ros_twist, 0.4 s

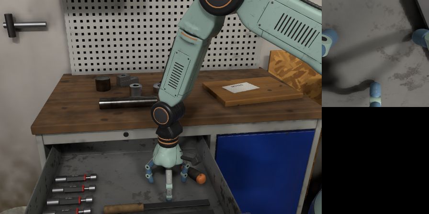R 457 27 20, 0 0 -100, 34 94 0, 102, tips 0 -60 147, 51 29 147, -51 29 147. Camera 10 625 607, 57 -72 -40, -78 -62 0

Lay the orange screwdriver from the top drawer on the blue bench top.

twist: {linear: {x: 0.000, y: -0.004, z: 0.061}, angular: {x: 0.00, y: 0.00, z: 0.00}}
gripper: {position: 0.124}
thumb: {thumb_x: 0.000, thumb_y: 0.000, thumb_z: 0.000}
index: {index_x: 0.000, index_y: 0.000, index_z: 0.000}
middle: {middle_x: 0.000, middle_y: 0.000, middle_z: 0.000}
